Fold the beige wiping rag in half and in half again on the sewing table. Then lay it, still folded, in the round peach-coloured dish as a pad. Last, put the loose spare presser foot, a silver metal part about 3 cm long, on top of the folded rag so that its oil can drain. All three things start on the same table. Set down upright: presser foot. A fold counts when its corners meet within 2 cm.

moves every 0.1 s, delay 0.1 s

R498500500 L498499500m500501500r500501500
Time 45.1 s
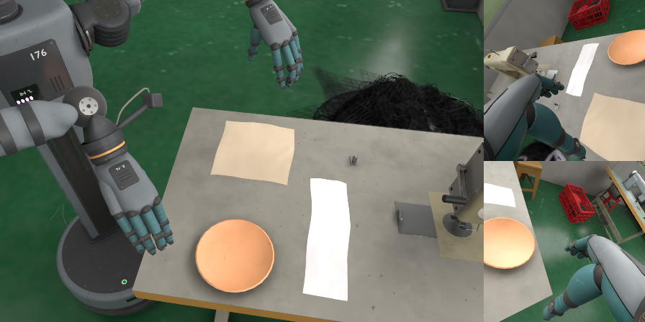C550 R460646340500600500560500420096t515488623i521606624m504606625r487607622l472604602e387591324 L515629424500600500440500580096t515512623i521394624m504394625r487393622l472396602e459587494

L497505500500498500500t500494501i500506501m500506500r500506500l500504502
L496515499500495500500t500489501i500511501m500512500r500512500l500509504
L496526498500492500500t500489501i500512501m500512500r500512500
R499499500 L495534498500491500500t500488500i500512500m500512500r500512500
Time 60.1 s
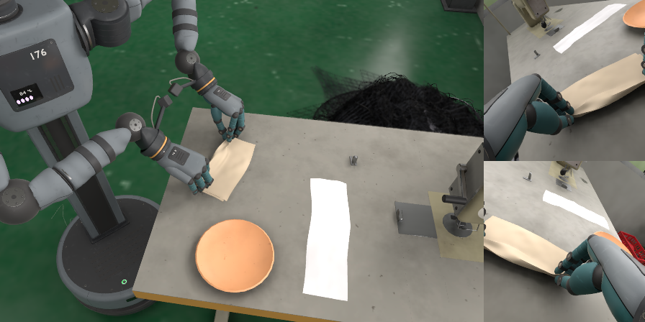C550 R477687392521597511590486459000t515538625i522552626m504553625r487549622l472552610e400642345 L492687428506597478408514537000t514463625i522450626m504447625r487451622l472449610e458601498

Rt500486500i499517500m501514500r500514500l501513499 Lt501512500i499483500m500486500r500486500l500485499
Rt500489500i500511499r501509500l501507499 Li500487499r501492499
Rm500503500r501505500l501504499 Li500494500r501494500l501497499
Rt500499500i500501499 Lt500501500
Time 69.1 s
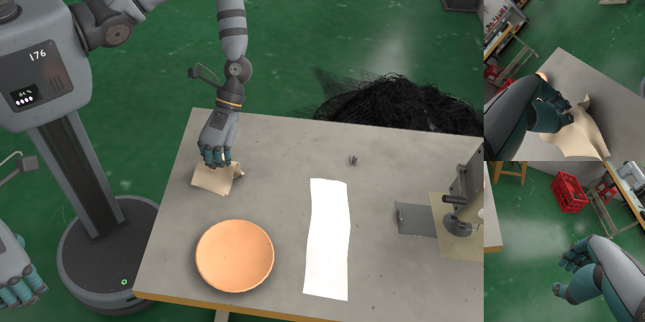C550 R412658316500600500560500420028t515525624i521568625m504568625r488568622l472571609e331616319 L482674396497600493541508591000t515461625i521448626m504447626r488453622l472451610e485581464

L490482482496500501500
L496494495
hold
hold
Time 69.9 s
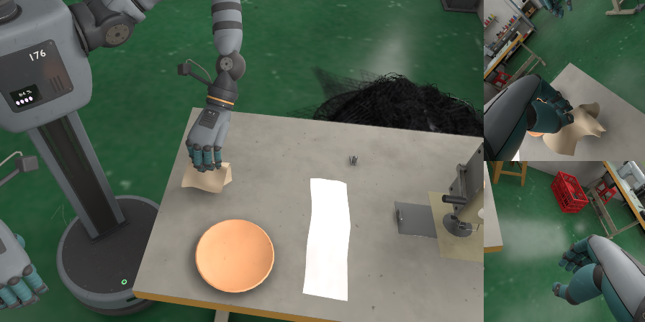C550 R412658316500600500560500420028t515525624i521568625m504568625r488568622l472571609e331616319 L478665387495599487541514590000t515461625i521448626m504447626r488453622l472451610e484578462

hold
hold
hold
hold
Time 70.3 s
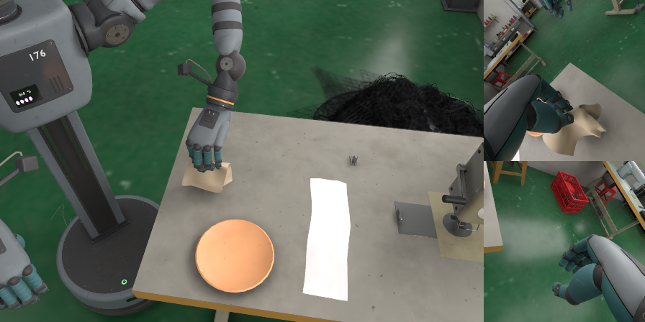C550 R412658316500600500560500420028t515525624i521568625m504568625r488568622l472571609e331616319 L478665387495599487541514590000t515461625i521448626m504447626r488453622l472451610e484578462

hold
L500506503498500501500
L502512506496500502500
L506515513495500502500
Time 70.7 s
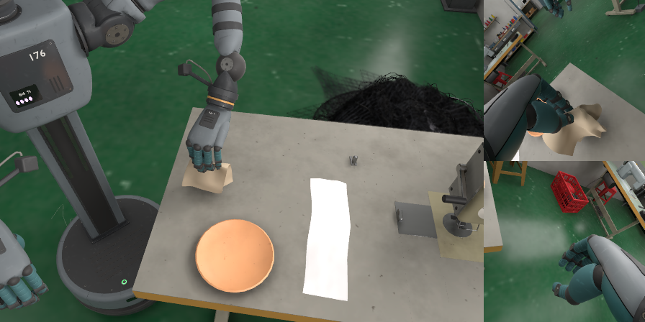C550 R412658315500600500560500420028t515525624i521568625m504568625r488568622l472571609e331616319 L478667387494599486541515590000t515461625i521448626m504447626r488453622l472451610e485580463

L509515521494500502500
L510517527494500503500
L511519529494500503500
L512519531494500503500
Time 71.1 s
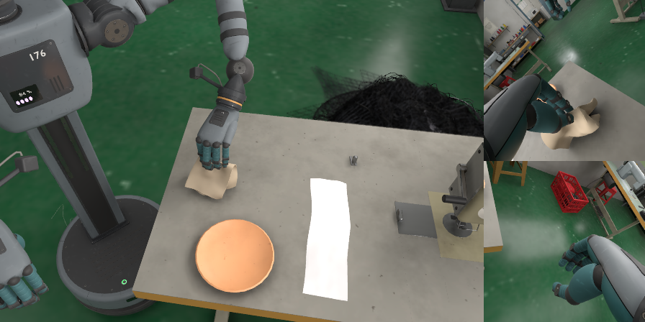C550 R412658316500600500560500420028t515525624i521568625m504568625r488568622l472571609e331616319 L482674395490597478540524588000t515461625i521447626m504447626r488453622l472451610e484590473

L512519532495500503500
L512519532495500502500
L512518530494500502500
L511515526494500502500
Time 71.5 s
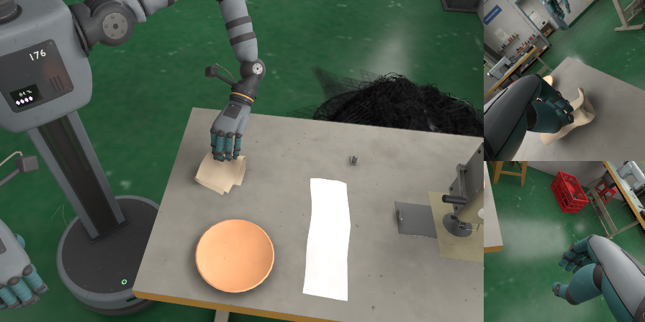C550 R412658316500600500560500420028t515525624i521568625m504568625r488568622l472571609e331616319 L488682408486594469538534586000t515461625i521447626m504447626r488453622l472451610e483596477

L508512522495500502500
L505507515497500502500
L503503509
hold
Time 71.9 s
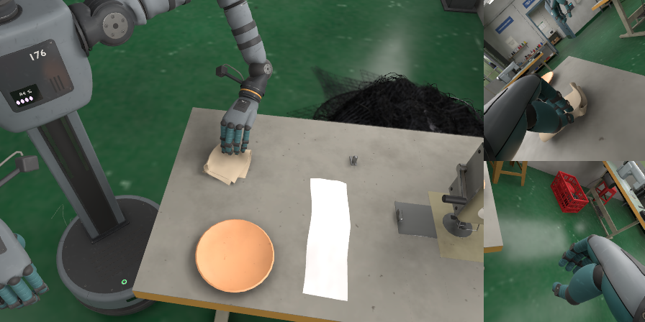C550 R412658316500600500560500420028t515525624i521568625m504568625r488568622l472571609e331616319 L492687417483590461537543583000t515461625i521447626m504447626r488453622l472451610e483601477

hold
L498500501
hold
L499500500
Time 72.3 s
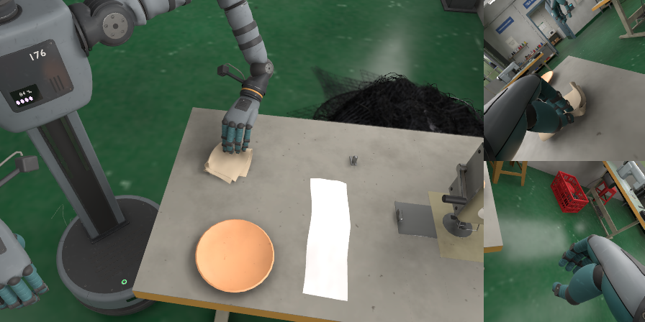C550 R412658316500600500560500420028t515525624i521568625m504568625r488568622l472571609e331616319 L492688418483591461537542583000t515461625i521447626m504447626r488453622l472451610e483601477

L500500500
L505499504
L510499508
L512500509
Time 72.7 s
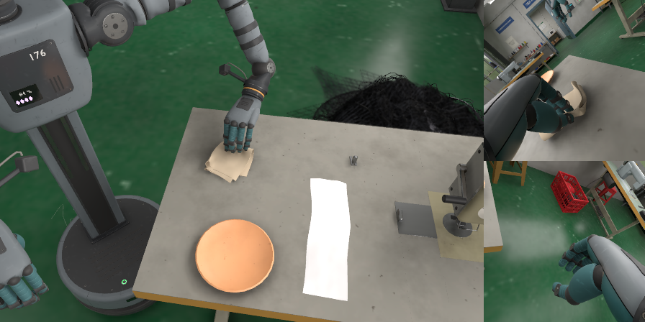C550 R412658316500600500560500420028t515525624i521568625m504568625r488568622l472571609e331616319 L494687419483591461537542583000t515461625i521447626m504447626r488453622l472451610e483602477

L512500509
L512499509
L511499508
L506499505
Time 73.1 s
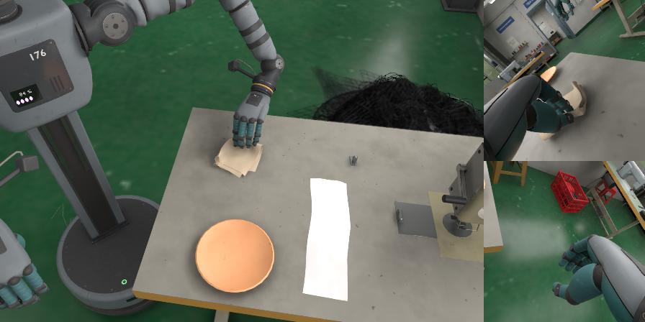C550 R412658316500600500560500420028t515525624i521568625m504568625r488568622l472571609e331616319 L500688423483591461537542583000t515461625i521447626m504447626r488453622l472451610e484604477

hold
L499500500
hold
L499497499501500499500
L498487496507500496500
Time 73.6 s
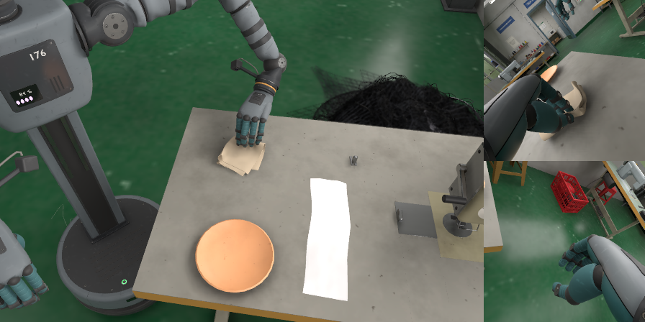C550 R412658316500600500560500420028t515525624i521568625m504568625r488568622l472571609e331616319 L501688424483591461537542583000t515461625i521447626m504447626r488453622l472451610e484605477

L496476494514500494500
L495469495516500493500
L496466497516500492500
L499466501516500492500
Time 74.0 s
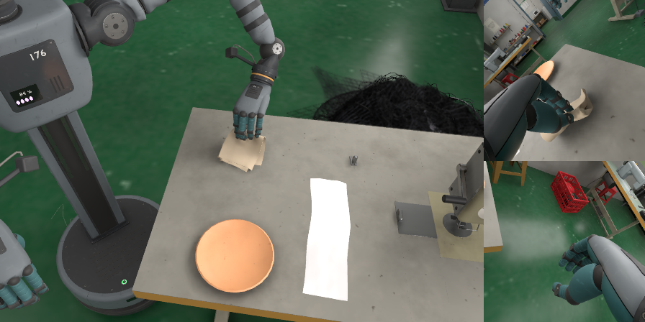C550 R412658316500600500560500420028t515525624i521568625m504568625r488568622l472571609e331616319 L501677423492598481540521589000t515461625i521447626m504447626r488453622l472451610e481591477

L501469505516500493500
L502476508516500493500
L502485507516500493500
L500495503516500493500
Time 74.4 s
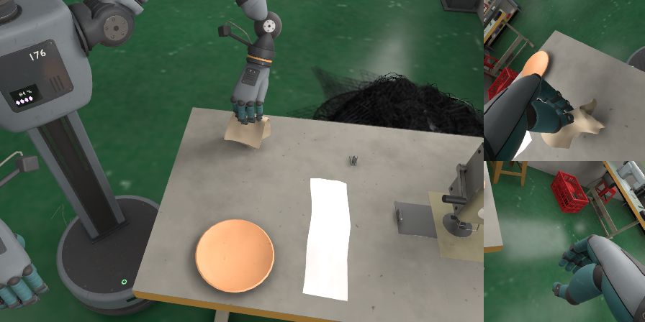C550 R412658316500600500560500420028t515525624i521568625m504568625r488568622l472571609e332616319 L502665426503600506540493591000t515461625i521447626m504448626r488453622l472451610e475572471

L498503499517500493500
L495510492517500493500
L492515485516500492500e509490453
L490518480516500492500e509495447
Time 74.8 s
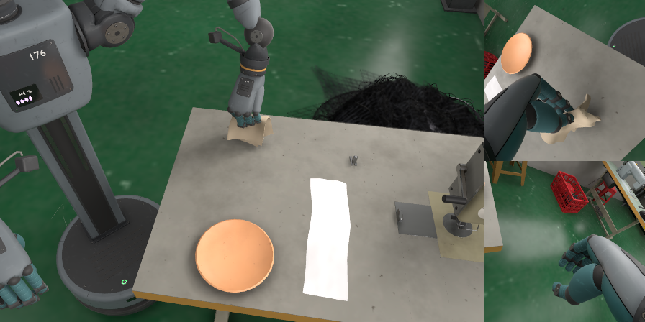C550 R412658316500600500560500420028t515525624i521568625m504568625r488568622l472571609e332616319 L502668425514594532538466586000t515461625i521447626m504448626r488453622l472451610e476563456

L489518478515500493500e508501444
L488517479514500494500e508508458
L488515481512500495500e510514474
L490514482511500494500e512518480
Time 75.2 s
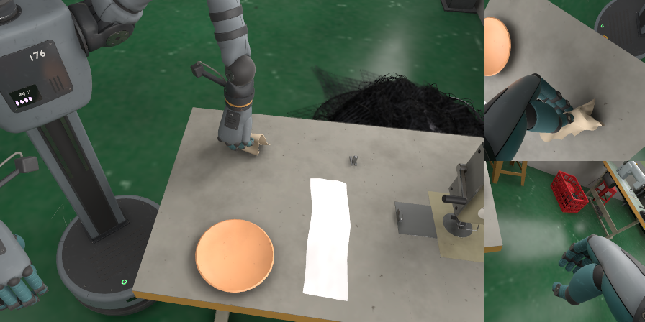C550 R412658315500600500560500420028t515525624i521568625m504568625r488568622l472571609e331616319 L498676416523582552535443575000t515461625i521447626m504448626r488453622l472451610e480563434

L491515480513500493500e515525477
L491517478515499492500e516532473
L491516479515499492500e515536474
L492513482513500493500e512536478
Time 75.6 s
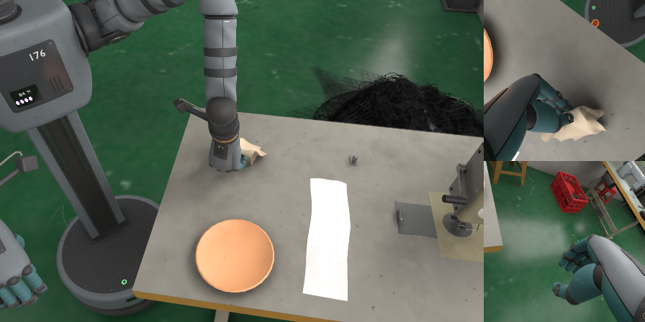C550 R412658315500600500560500420028t515525624i521568625m504568625r488568622l472571609e331616319 L494682407531566569528425560000t515461625i521447626m504448625r488453622l472451610e485574423

L495510487510500495500e509532484
L497507492507500497500e506524490
Le503513494
L499500500
